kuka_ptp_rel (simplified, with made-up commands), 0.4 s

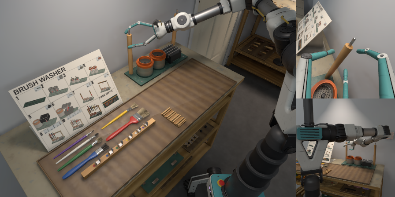R joints 59 94 -82 98 -51 -2 -131, 642 -533 222, 92 5 -39, 6 -100 1, 86, tips 0 -49 199, 43 24 199, -43 24 200. Torso joints 380. Base. Camera 532 498 851, 0 -70 -72, -100 -2 2

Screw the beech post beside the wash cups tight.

PTP_REL {A1 4.83, A2 -2.67, A3 3.36, A4 -8.44, A5 0.01, A6 21.43, A7 -4.83}
